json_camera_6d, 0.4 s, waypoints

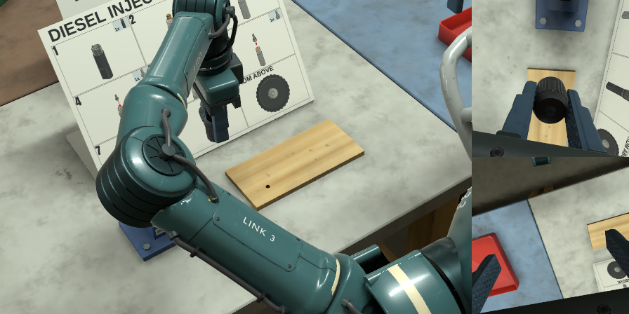R 339 -225 1040, 7 70 71, -88 38 -28, 110. L -29 -47 1171, 7 70 71, -38 -64 66, 30. Base. Camera 978, -7 -70 -71
{"right": {"position": [0.339, -0.225, 1.040], "rotation": [0.467, 0.609, -0.641, -0.881, 0.380, -0.282], "gripper": 0.110}, "left": {"position": [-0.029, -0.047, 1.171], "rotation": [-0.922, 0.321, -0.217, -0.380, -0.643, 0.665], "gripper": 0.030}, "base": [0.000, 0.000, 0.000]}

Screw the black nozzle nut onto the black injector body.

{"right": {"position": [0.339, -0.224, 1.040], "rotation": [0.467, 0.609, -0.640, -0.881, 0.380, -0.281], "gripper": 0.110}, "left": {"position": [-0.082, -0.042, 1.143], "rotation": [-0.673, 0.566, -0.477, -0.736, -0.446, 0.510], "gripper": 0.025}, "base": [0.000, 0.000, 0.000]}
